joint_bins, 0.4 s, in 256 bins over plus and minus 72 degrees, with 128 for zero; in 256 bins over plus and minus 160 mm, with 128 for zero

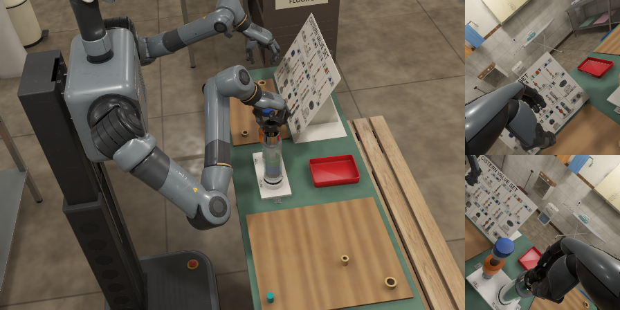R joints 34 28 -49 128 16 -102 59, 479 -7 268, 0 0 -100, 99 15 0, 31, tips 17 22 123, 26 69 125, 6 69 125, -14 43 56. L joints 1 46 4 127 45 -82 14, 515 334 252, 0 0 -100, -98 19 0, 50, tips 17 -13 124, 27 -80 125, 6 -80 125, -13 -41 66. Torso joints 778. Base. Camera 283 -1166 1310, 4 71 -70, 99 -14 -8

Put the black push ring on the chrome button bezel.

126 129 126 127 125 132 128 44 128 128 128 128 128 128 128 128 128 128 128 128 128 128 128 128 128 128 128 134 128 128 128 128 128 128 128 128 128 128 128 128 128 128 128 128
